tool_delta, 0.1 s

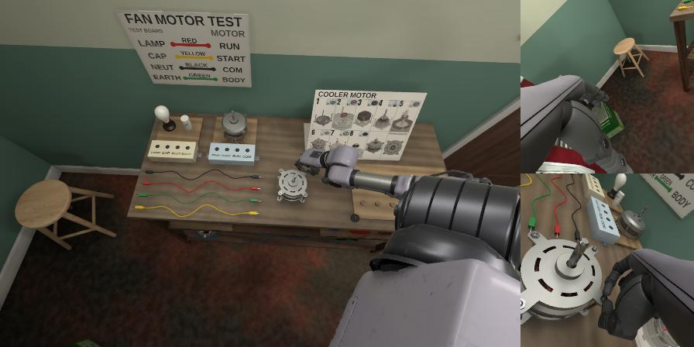R 184 879 421, 0 100 -1, -79 1 61, 0, tips 15 35 108, 22 55 110, 5 45 63, -12 43 56, -28 40 51. L -314 755 -351, 0 100 0, 91 0 -42, 96, tips 15 12 123, 26 -105 124, 5 -106 125, -16 -106 122, -40 -102 103. Base. Head -57 65. Camera 953, 0 91 42, 100 0 0

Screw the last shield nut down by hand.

R501498502499499535500t501508497i499493496m500500500r500500500l500499500 L500500500t500500500i500500500m500500500 B500500500
